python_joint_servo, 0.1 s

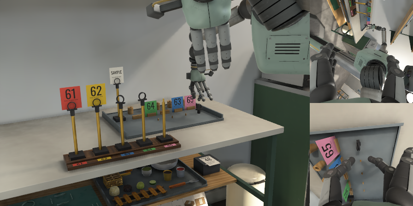R joints 95 78 -123 81 -63 6 -40, 419 -606 103, 0 0 -100, -68 73 0, 31, tips 0 -25 145, 23 101 131, 0 24 146, -23 102 129. L joints 56 142 -61 129 -41 85 -132, 206 365 496, 11 -87 -47, 24 -44 87, 126, tips 0 76 145, 23 -74 147, 0 -74 147, -23 -74 147. Torso joints 893. Base. Camera 101 1000 527, 31 -91 -27, -95 -31 -3
right.servo_j([1.664, 1.367, -2.150, 1.407, -1.091, 0.099, -0.692])
right.gripper.move(0.031)
right.move_thumb(0.000, -0.025, 0.145)
right.move_index(0.023, 0.101, 0.131)
right.move_middle(0.000, 0.024, 0.146)
right.move_ring(-0.023, 0.102, 0.129)
left.servo_j([0.974, 2.484, -1.063, 2.251, -0.712, 1.483, -2.296])
left.gripper.move(0.126)
left.move_thumb(0.000, 0.076, 0.145)
left.move_index(0.023, -0.074, 0.147)
left.move_middle(0.000, -0.074, 0.147)
left.move_ring(-0.023, -0.074, 0.147)
torso.move(0.893)
base.move(0.000, 0.000, 0.000)

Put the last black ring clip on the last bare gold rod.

right.servo_j([1.581, 1.340, -2.167, 1.325, -0.999, 0.138, -0.726])
right.gripper.move(0.032)
right.move_thumb(0.000, -0.026, 0.145)
right.move_index(0.023, 0.104, 0.128)
left.servo_j([0.974, 2.481, -1.063, 2.250, -0.712, 1.482, -2.295])
